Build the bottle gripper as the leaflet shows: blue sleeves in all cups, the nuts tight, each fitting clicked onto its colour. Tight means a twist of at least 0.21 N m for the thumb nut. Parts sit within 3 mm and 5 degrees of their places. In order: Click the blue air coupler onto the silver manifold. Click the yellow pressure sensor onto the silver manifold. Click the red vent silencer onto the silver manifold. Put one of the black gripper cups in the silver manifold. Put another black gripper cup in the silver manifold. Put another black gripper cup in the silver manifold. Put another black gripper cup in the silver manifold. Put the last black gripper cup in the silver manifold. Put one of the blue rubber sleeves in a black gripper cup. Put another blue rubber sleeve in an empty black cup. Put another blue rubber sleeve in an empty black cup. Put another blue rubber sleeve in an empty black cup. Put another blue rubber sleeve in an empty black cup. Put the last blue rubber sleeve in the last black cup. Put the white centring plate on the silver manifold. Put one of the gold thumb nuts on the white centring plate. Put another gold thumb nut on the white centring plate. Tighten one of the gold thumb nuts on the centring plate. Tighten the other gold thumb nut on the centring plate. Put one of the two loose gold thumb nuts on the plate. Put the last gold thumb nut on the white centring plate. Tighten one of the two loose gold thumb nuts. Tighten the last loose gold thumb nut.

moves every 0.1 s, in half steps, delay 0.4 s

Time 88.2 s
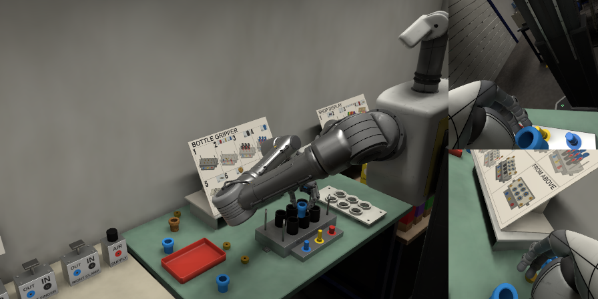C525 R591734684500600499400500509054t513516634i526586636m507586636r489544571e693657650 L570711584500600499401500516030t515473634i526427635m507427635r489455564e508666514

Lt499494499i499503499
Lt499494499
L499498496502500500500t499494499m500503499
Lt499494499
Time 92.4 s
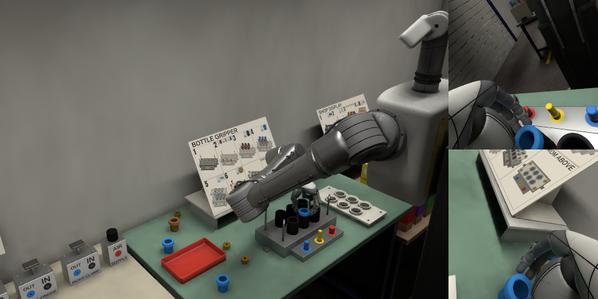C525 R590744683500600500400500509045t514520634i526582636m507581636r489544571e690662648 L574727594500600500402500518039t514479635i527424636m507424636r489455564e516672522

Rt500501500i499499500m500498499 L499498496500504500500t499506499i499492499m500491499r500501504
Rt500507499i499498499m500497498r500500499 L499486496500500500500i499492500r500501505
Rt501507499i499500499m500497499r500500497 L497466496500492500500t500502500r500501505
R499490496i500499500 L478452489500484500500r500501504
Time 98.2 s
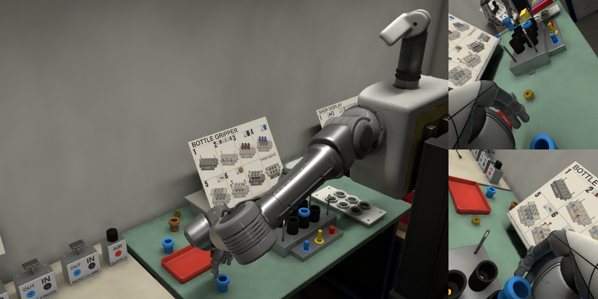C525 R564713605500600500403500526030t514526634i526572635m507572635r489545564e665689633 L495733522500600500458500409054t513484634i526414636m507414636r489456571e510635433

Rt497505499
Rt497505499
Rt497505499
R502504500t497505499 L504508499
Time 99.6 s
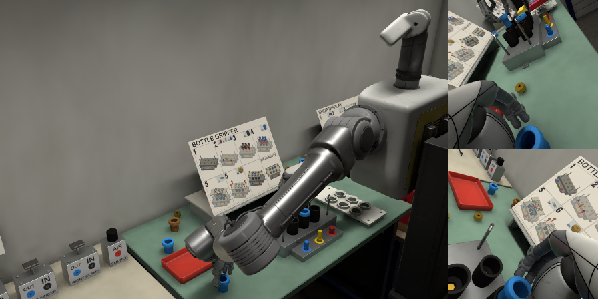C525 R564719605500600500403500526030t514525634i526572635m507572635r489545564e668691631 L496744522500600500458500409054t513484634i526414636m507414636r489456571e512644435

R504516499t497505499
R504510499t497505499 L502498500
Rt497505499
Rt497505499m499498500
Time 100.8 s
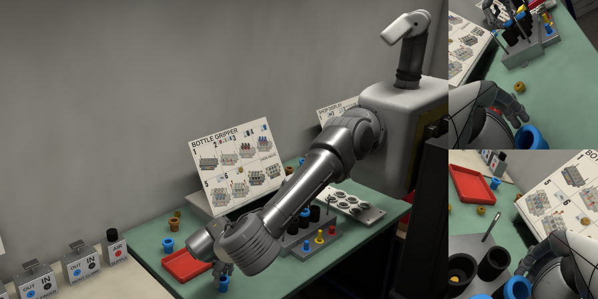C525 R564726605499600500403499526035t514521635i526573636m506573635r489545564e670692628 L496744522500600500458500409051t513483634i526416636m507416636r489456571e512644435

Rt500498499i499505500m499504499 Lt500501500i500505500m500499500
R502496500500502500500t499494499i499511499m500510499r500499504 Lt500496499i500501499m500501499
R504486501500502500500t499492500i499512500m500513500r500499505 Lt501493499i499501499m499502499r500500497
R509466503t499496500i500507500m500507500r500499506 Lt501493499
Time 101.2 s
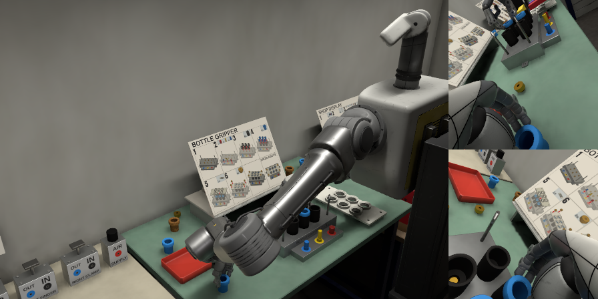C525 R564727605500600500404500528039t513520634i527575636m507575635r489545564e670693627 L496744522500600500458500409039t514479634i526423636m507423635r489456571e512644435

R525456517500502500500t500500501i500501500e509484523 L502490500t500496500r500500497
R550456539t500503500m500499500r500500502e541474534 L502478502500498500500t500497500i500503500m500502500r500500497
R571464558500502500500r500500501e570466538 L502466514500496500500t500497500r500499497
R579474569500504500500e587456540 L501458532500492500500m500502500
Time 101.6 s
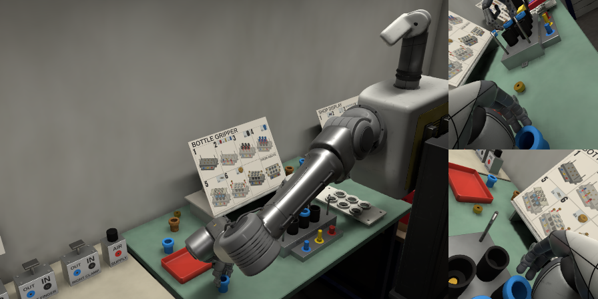C525 R564725605500600500405500530057t513514634i526586635m507586635r489544568e670693628 L496744522500600500458500409037t514477634i526424635m507424635r489456570e512644435

R576482578500504500500 L498452553500490500500t500495499i500503499m500503499
R571488584 L499448573500490500500
R564492590500502500500 L502446585500490502500t499495499
R559496594500504500500 L509444590500490502500t499495499m500502500
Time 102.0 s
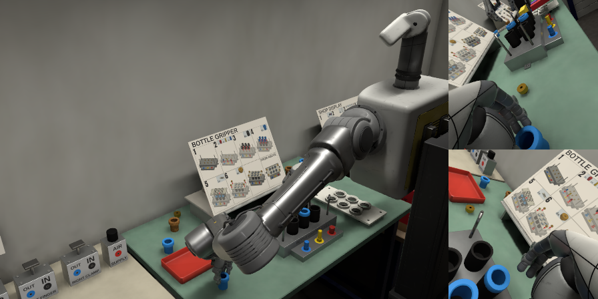C525 R575716615500600500405500532054t513516634i526586635m507586635r489544571e683685635 L496739524500600500460500408035t514476634i525425635m507425635r489456566e511641435

R549500600 L517444590502490500500t499496499
R538504604500502500500 L526446591502490500500t499496499r500500499
R524508606500504500500 L534448590500490500500t499496499
R510512608e505456532 L537450587500490500500t499496499m500502499
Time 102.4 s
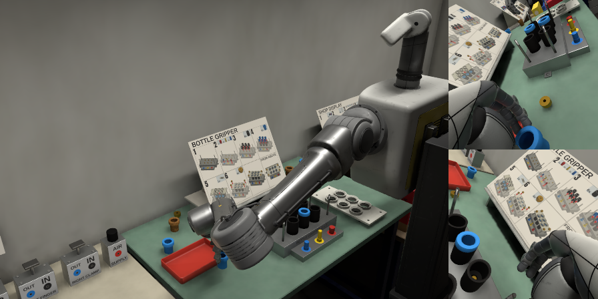C525 R589714633500600500406500534054t513516634i526586635m507586635r489544571e702672642 L496728540500600499467499406033t514475634i526426635m507426635r489455565e507645441

R494516606e485468533 L545452584502490502500t499495499i500503500
R477518603502504502500e466482531 L554456581502490502500t498495499
R464520598e450494530 L564458575502490500500t498495500
R453524592502504500500e435506528 L573464570502490500500t498495500r500499499
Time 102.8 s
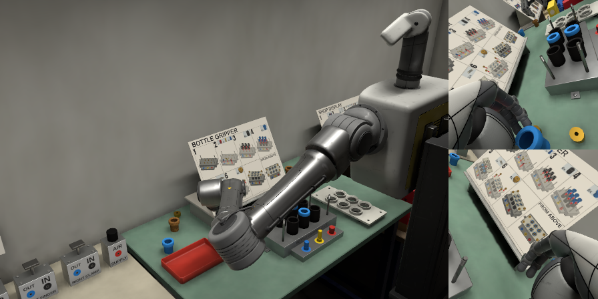C525 R596716656500600499407500536054t513516634i526586635m507586635r489544571e708660648 L501717560500600499475499403033t514475634i526426635m507426635r489455565e504655452

R442524585 L578468565502490500500t498495499
R433526577 L586474560500490500500t498494499i499503500m500503500
R424526572502502502500 L593484553500490500500t498494499
R419526565502504502500 L598492544502490500500t498495499i499504499e546564580
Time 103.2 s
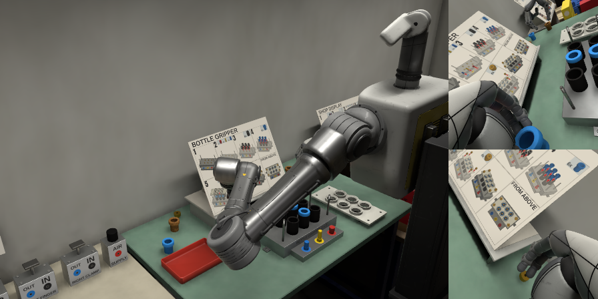C525 R590720678500600500407500538054t513516634i526586635m507586635r489544571e698657655 L513708577500600500482500402032t514475634i526427635m507426635r489455565e505668468

R415526557 L598504534502492500500t498495499e559562570
R414526549502504500500 L595520524500492500500t498495499
R421524540 L579534515500490500500t498494499
R433522528 L552542506500490500500t498494499
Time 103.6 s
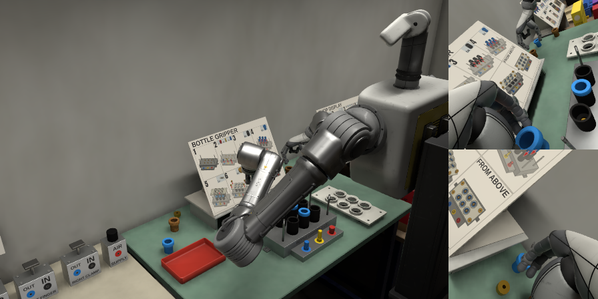C525 R575726696500600499408500539054t513516634i526586635m507586635r489544571e678660660 L532704590500600500490500400031t514474634i525427636m507427635r489454564e511682485

R456514515504502501500 L528536500500492500500t497494499
R480506501 L512518498t497495499
Lt497495499
Lt497495499
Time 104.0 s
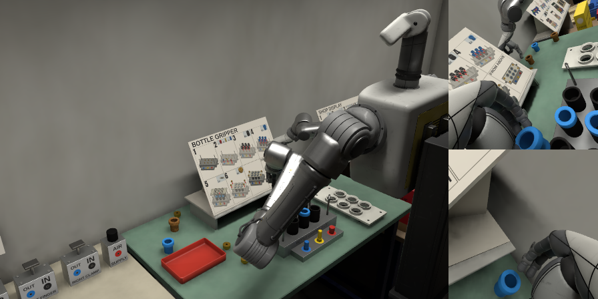C525 R558732707500600498409501541054t513516634i526586635m507586635r489544571e656661660 L550709595500600500497500400030t514474634i525428635m507427635r489454564e525692493

Lt497495499i500502500
Lt497495499
Lt497495499
R497498494 L497500496t498494499i500504499m500503499
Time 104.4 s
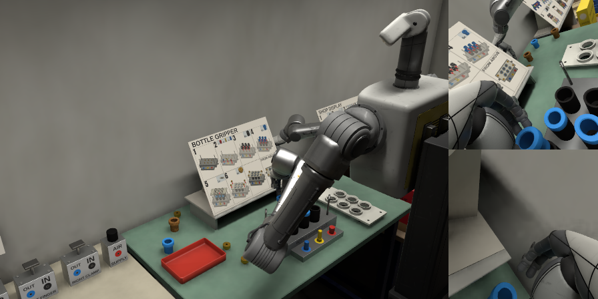C525 R554733709500600500409500542054t513516634i526586635m507586635r489544571e653662659 L552713595500600500500500400030t514474634i525428635m507427635r489454564e527694492

L495500497t498494499
Lt498494499
Lt498493498
L502498498t498493498
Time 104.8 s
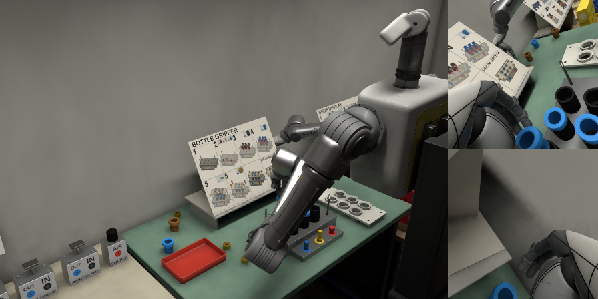C525 R554734709500600500409499542054t513516634i526586635m507586635r489544571e653662659 L552713596500600500500500400031t514474634i526427636m507427635r489454564e527694492

R502500498 L502500498t498493498
R501512496 L502508498t498494499
R501528494 L502516498t498494499
R501538494 L500518498t498494499
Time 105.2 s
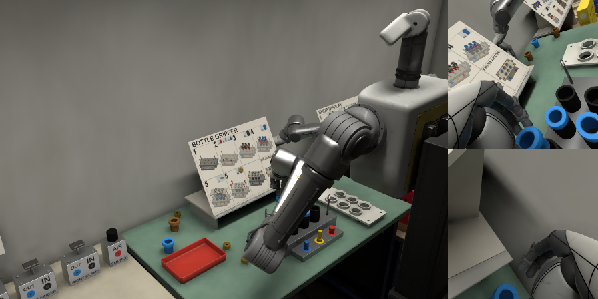C525 R553734708500600500409499542054t513516634i526586635m507586635r489544571e653662659 L551713595500600500500500400030t515474634i526428635m507428635r489454564e527693492

R501538496 L500514498t498494499
R501528496 L500514498t498494499
R502518498 L502518498t498494499
R502508498 L502524498t498494499
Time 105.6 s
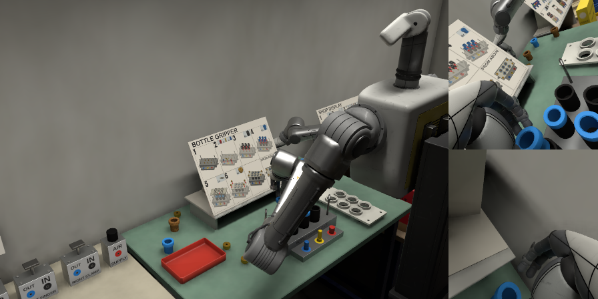C525 R553738708500600500409500542054t513516634i526586635m507586635r489544571e651664657 L552716595500600500500500400029t515474634i526428635m507428635r489454564e527694491

L502526498t498494499
L502526498t498494499
L502524498t498494499
L500520498t498494499
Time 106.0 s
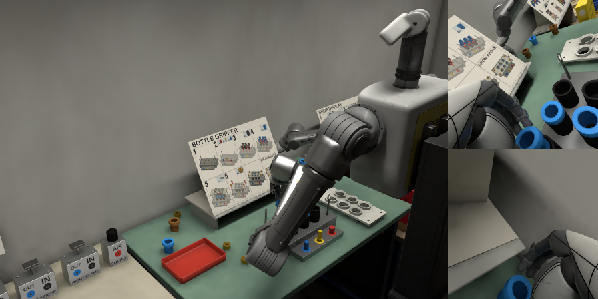C525 R553744708500600500409500542054t513516634i526586635m507586635r489544571e649666656 L551720595500600500500500400030t515474634i526428635m507428635r489454564e529694489

L500516498t498494499
Lt498494499
Lt498494499
Lt498493499
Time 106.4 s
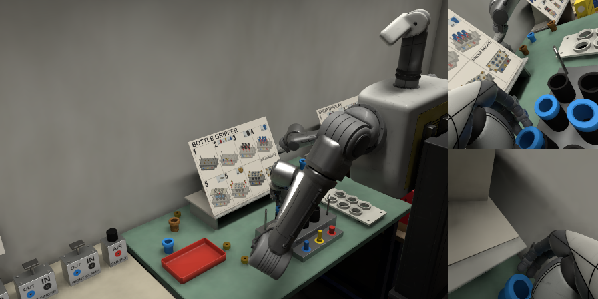C525 R553744708500600500409499542054t513516634i526586635m507586635r489544571e649666656 L552725595500600500500500400030t515474634i526428635m507428635r489454564e531695487

Lt498492499
Lt498492498
Lt498491498
Lt498491498
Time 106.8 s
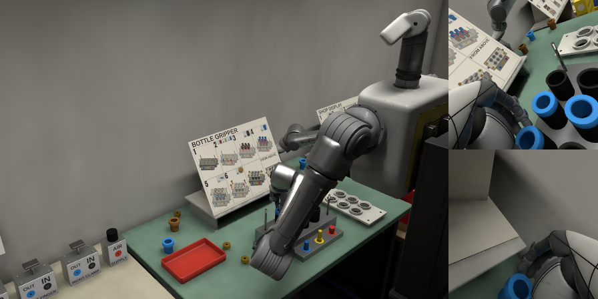C525 R553744708500600500409499542054t513516634i526586635m507586635r489544571e649666656 L551727595500600500500500400031t514476635i526428635m507428635r489454564e531695487

R502496498 Lt498491498
Lt498490498
Lt498490498
Lt498490498
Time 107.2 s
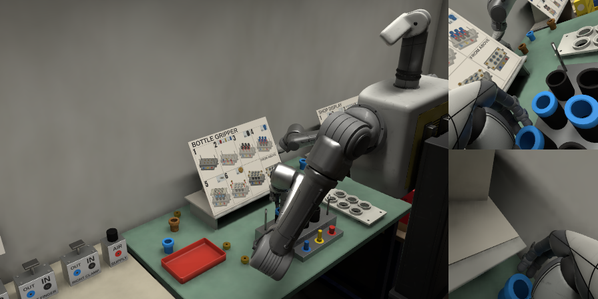C525 R553744708500600500409499542054t513516634i526586635m507586635r489544571e649666656 L551727595500600500500500400034t514477635i527427636m507427635r489454564e531695487

Lt498489498
Rt500503500i500497500m500497500 Lt499494499i499503499m500502499
Rt501504500i500495500m500496500 L502500498500502500500t500499500i500501500m500501500
Rt501504500m500496500 L502498498t500501500i500499500m500499500
Rt501504500i500495500m500496500 L500498498500502500500
Rt501503500i500496500m500496500 L500500498500504500500t500501500i500499500m500499500
Rt501503500i500496500m500496500 Lt500501500i500499500m500499500
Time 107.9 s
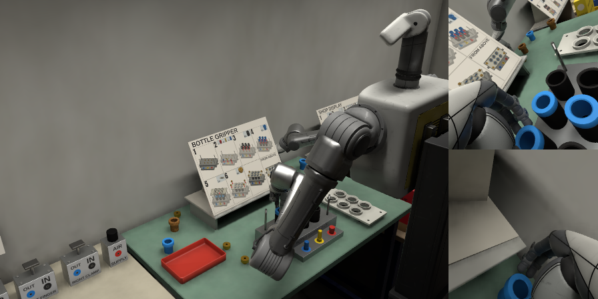C525 R554744708500600500409499542051t513517634i526584635m507585635r489544571e649666656 L551727595500600500500500400037t514479634i527425636m506426635r489454564e531695487

Rt500503500i500496500m500496500 L502498498500502500500t499504500i500495500m500495500
Rt501503500i500499500m500496500 L502498498500504500500t499506500i499490500m500491500r500501503
Rt500499500i500501500m500496500 L500488498m500491500r500501505
Rt500501500i500499500m500501500 L497468496500504500500t500501500r500501505
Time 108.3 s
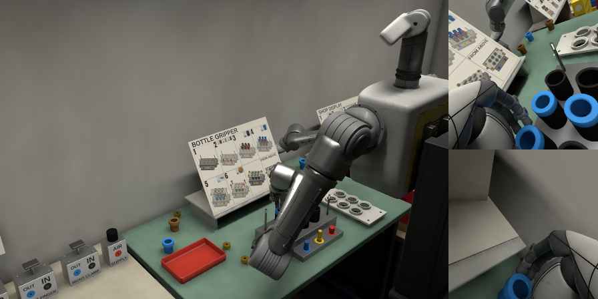C525 R553744708500600500409499542041t514522634i526578635m507579635r489544571e649666656 L551727595500600500497500400040t513480635i527424636m506424636r489454564e530695487

R502492498t500505500i500497500m500499500r500500499 L482456487500506500500r500501504
R504478497r500500497 L453460469500508500500i499500500r500501503
R511466490500498500500t500505499i499497499m500498499 L425474455500508500500
R525458478t500505499i499496499m500496499r500500497 L409488449500510500500
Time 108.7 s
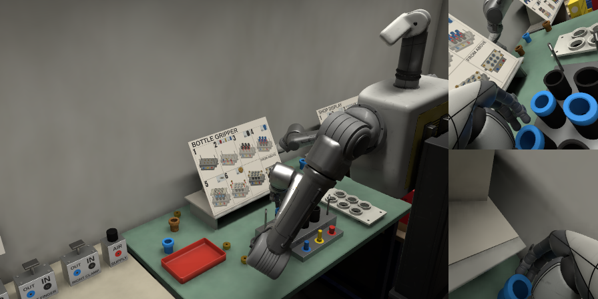C525 R553744708500600500409499542039t514522634i526578635m507576635r489544571e649666656 L551725595500600499495499400054t513486635i526415636m506415636r489455567e528693488

R546452467500496500500t500505499i499496499r500500497 L404498450500510500500
R562448452i500496500 L400502454500510500500
R568444441498496500500t500505499r500501498e595480510 L399506460500510500500
R569444433498494500500t500505499r500501498 L398510465500508500500
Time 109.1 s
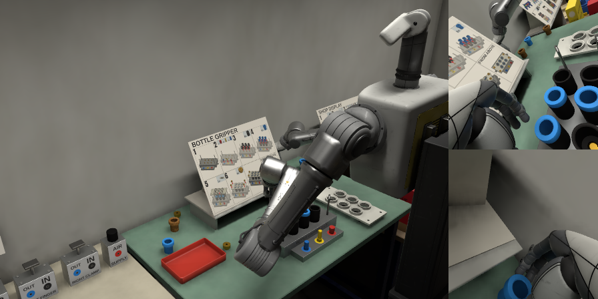C525 R555739707500600500409500541036t514524634i525576635m507576635r489544568e656665657 L539718589500600500489500401054t513484635i525414636m506414636r489457571e515683478

R564446428t500505499 L394512467500508500500
R559448420498496498500t500505500m500498500 L395514471500510500500
R552450415498494498500t499505500 L393514475500510500500
R546452412t499505499i500497499 L394516477500510500500
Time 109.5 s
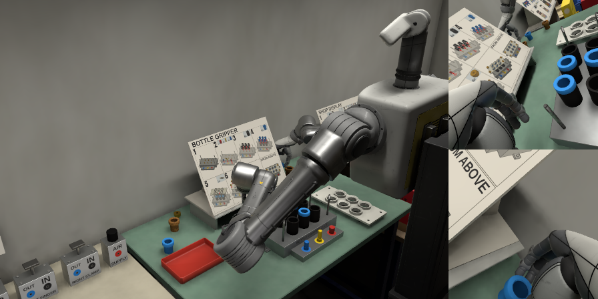C525 R568728696499600501408499539033t514525634i526574635m507574635r489544565e677661659 L518719579500600500481500402054t513484635i525414636m506414636r489457571e504667467

R539454409498496498500t499505499i500496499m500497499 L394516481500510500500
R532456402498494498500t499505499m500496499 L395518485500508500500
R523460397t499505499 L395520489500508500500
R517466396498496498500t499506499 L394520494500510502500
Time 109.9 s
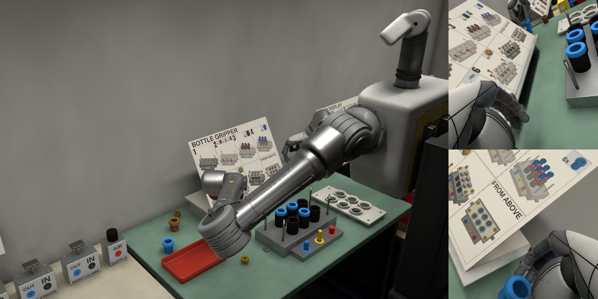C525 R580717679499600501407499536032t515526634i526574635m507574635r489545564e693659656 L494723573500600500474500403054t513484635i525414636m506414636r489457571e496653465

R506470394498494498500t499506499m500498500 L394520497500510502500
R496476391t499506499 L397520501498510500500
R486484391498496500500t499506499 L408518506498510502500
R478492392498494500500t499505499e445550484 L428518509500510502500
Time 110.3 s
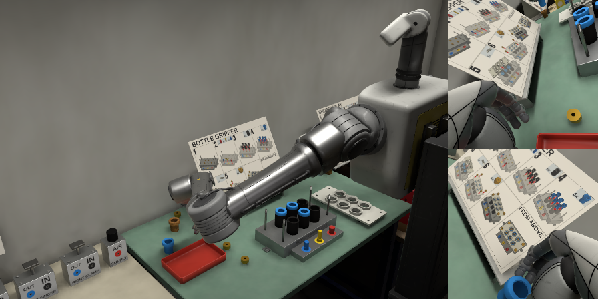C525 R586708659499600501406499533030t515526634i526573635m507573635r489545564e699660653 L471727571501600500468500405054t513484635i525414636m506414636r489457571e491649472

R470504395t499505499e434554479 L454514507500508502500
R465518402500496498500t499505499 L482506503498504502500
R468532420500494500500t499505499 L498500498
R478542447498494500500t499505499
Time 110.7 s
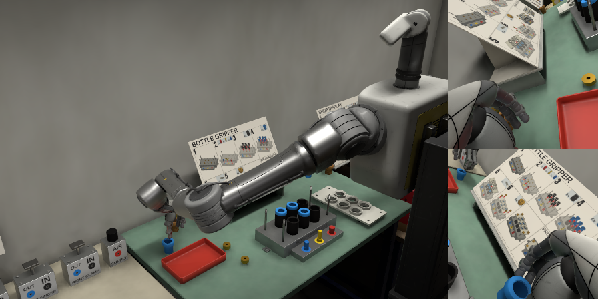C525 R584704636499600501405499530030t515527634i526573635m507573635r489545564e692669649 L450732571501600500460501408054t513484635i525414636m506414636r489457571e489652488

R490538471t499505499
R497520490t498505499
Rt498505499
Rt498505499
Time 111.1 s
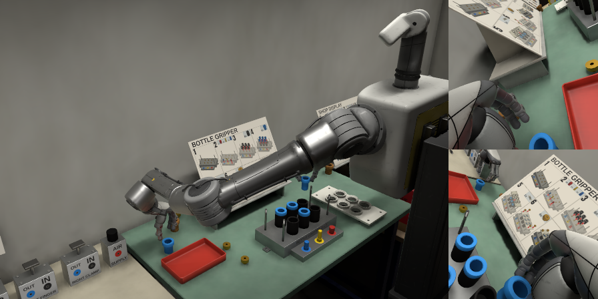C525 R577709617500600501404500527030t515527634i526573635m507573635r489545564e681680642 L445734572500600500458500409054t513484635i525414636m506414636r489457571e488653492

Rt498505499
Rt498505499
Rt498505499
R504498501t498505499 L506494499
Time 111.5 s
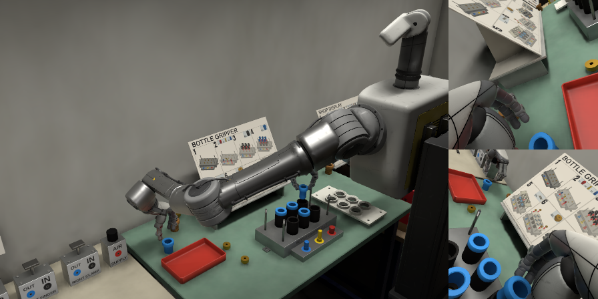C525 R575713615500600500403500526030t515527634i526573635m507573635r489545564e680682641 L445734572500600500458500409054t513484635i525414636m506414636r489457571e488653492

R507500503t498505499
Rt498505499 L506496501
Rt498505499
R502498500t498505499
Rt498505499
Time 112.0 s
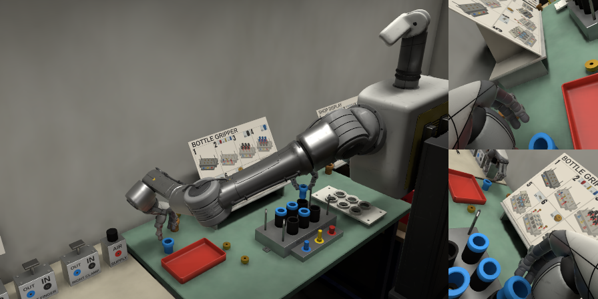C525 R576713615500600500403500526030t515527634i526573635m507573635r489545564e681682641 L445733572500600500458500409054t513484635i525414636m506414636r489457571e488653491

R502506500502500500500t498505499i500498500 L504510497
R502516500504500497500t498505499 L506526497
R502518500504500497500t498505499 L506536497
R502514500t498506499i500497500m500497499 L506538499
R502514500t498506499 L506530499
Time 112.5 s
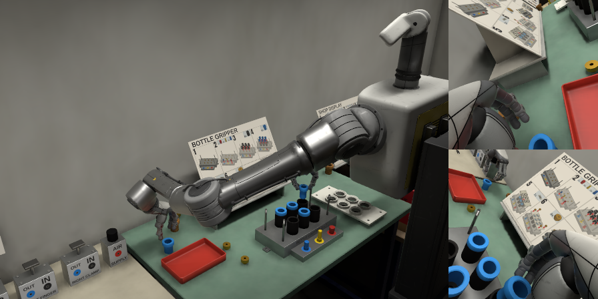C525 R576713615500600500403500526030t515527634i526573635m507573635r489545564e681682641 L446734572500600500458500409054t513484635i525414636m506414636r489457571e488653492

R504516499t498506499 L504520499
R504520499t497506499i499497499
R504526499t497506499 L502500500
R502528500t497506499
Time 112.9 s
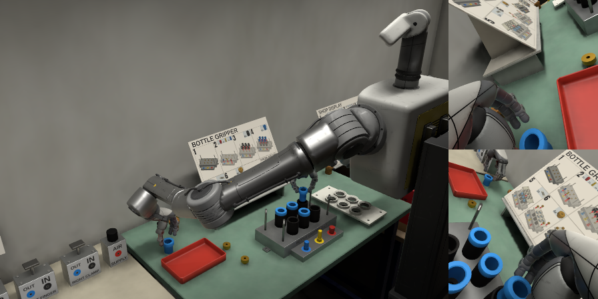C525 R576717615502600502403501526030t515527634i526573636m507573635r489545564e681683639 L446742572500600500458500409054t513484635i525414636m506414636r489457571e490657495

R504528499t497506499 L504498499
R502522500t497506499
R502514500t497506499
R502508500t497506498
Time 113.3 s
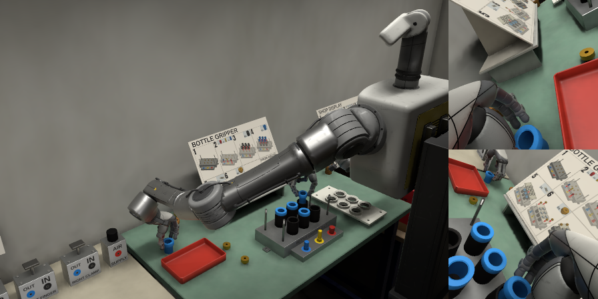C525 R576722615502600502403501526030t515527634i526572636m507573635r489545564e682684637 L446744572500600500458500409054t513484635i525414636m506414636r489457571e491658496

Rt498506498
Rt498507498
Rt498507499
Rt498507499i500498500m500498500 Lt500499500i500501500m501501500
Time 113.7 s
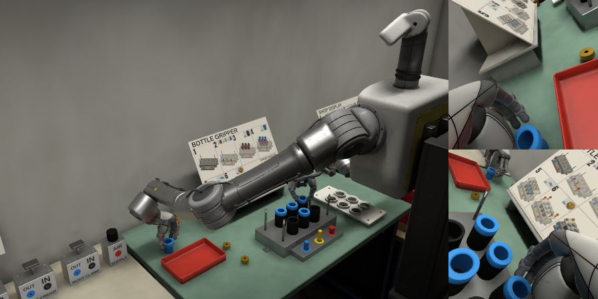C525 R576726615501600502403501526030t515526635i526573635m507572635r489545564e683685636 L446744572500600500458500409054t513484635i525414636m506414636r489457571e491658496

R504500499t499504500i500499500m500499500 Lt501495500i500505500m501505500
R504498499500502500500t500501500i500499500m500499500
Ri500500499m500500499 Lt501495500i500506500m500506500
R504498499500504500500t500501499m500500499 Lt501495500i500506500m500506500
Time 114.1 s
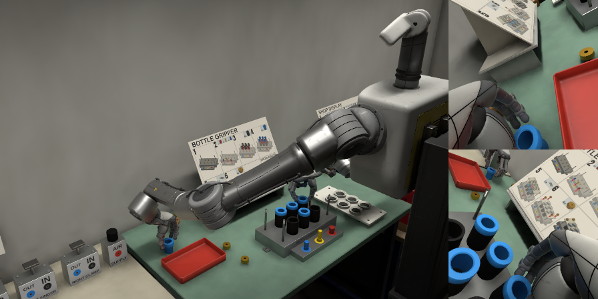C525 R576726615501600502403501526033t514524634i526573636m507573635r489545564e683685636 L446744572500600500458500409054t513484635i525414636m506414636r489457571e491658496

Rt500501499i499501499m500500499 Lt501495500i500507500m500506500
R502498500500502500500t500500499i499501500m500501500 Lt501495500i500507500m500506500
R502498500500502500500t500497499i499506500m500506500r500500501 Lt500497499i500502499m500501499
R502498500500504500500t499494499i500511500m500511500r500499504e495498505 Lt501493499i500503499m500502499r500500498
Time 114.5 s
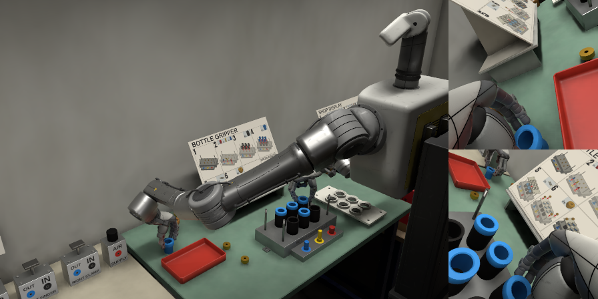C525 R576726615501600502404501527037t514521635i526575636m507574635r489545564e683686635 L446744572500600500458500409043t514479635i525420636m507420636r489457571e491658496

R504482501t499493500i500511500m500511500r500499505 Lt501493498r500500497
R505460503t499497500i500505500m500506500r500499505 Lt500493498i500504499m500503499r500500497
R508444525m500501500 L502486500500502500500t500494499r500500497
R512442555t500502500r500500502 L504470499500506500500t500495499m499504499r500500497
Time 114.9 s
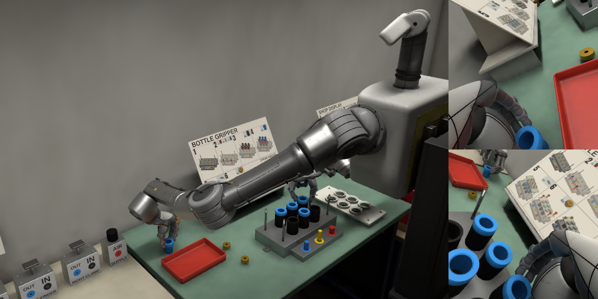C525 R576726615501600502404501529043t513519634i525579635m507578635r489545565e683686635 L446744572500600500458500409036t514477635i526425636m507424635r489457571e491658496

R519454584500498500500i500499500 L518456495500516500500t500496500r500500497
R523474602r500500501 L537446490500524500500
R526490607 L561442487500530500500t500496500i499503500m500501500r500499498
R526498609 L584440483500532500500t500495499m500501500
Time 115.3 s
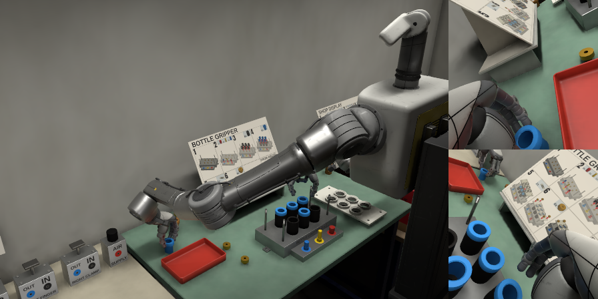C525 R576718619501600502405501530055t513515634i526586635m507586635r489543570e683681641 L446742572500600500457500410033t515474634i526425635m507425635r489456567e490657495

R524506610500498502500e536438535 L599444485500532498500t500494499i499503500m500502500r500499499e497470450
R524510610 L607450486500530498500t500494499i500504500e496472458
R524514610 L610458490500530498500t499495499i500504499m500503499e499478466
R524516610 L612462493500532498500t499495499i500504499
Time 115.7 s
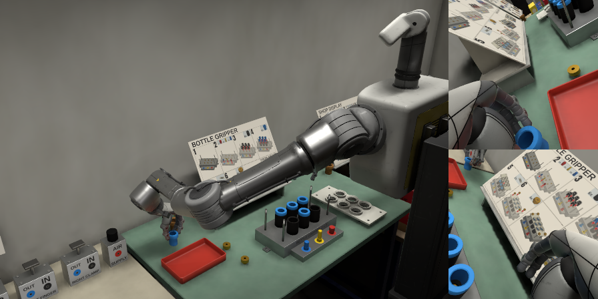C525 R581713641502600502404501529054t513516634i526586635m507586635r489543571e692668650 L455731570499600500441500419032t514474634i526426635m506426635r489456564e489652485

R524518610500500500500 L613466497499532496500t499495499
R524518610 L613468499499532496500t499495499
R522520608500500502500 L614472503500532498500t499495499
R524522606500498502500 L614476507500532498500t499495499
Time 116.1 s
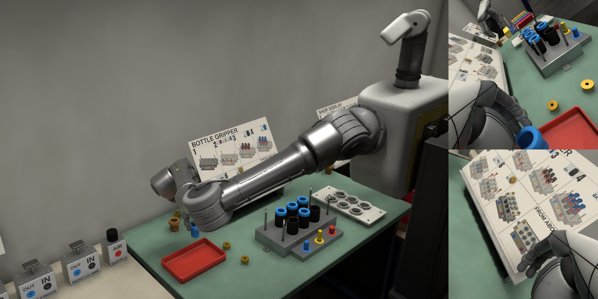C525 R585716665501600501404501528054t513516634i526586635m507586635r489543571e698656656 L478721567498600500424499435030t515473634i526427636m506427635r489455564e488646476

R524522606 L615478511500530498500t499495499
R522522606 L615480515500530498500t498495499
R522524604 L616484517500532498500t498495499
R522524604 L614488521500532498500t498495499
